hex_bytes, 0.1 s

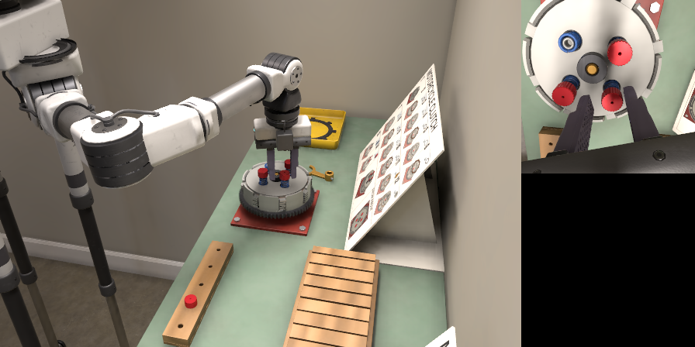R 30 568 916, 0 100 0, 100 0 10, 34. Base. Camera 685, -2 53 85, 100 3 0

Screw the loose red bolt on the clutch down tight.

80380180B7FE802542B0B800800800
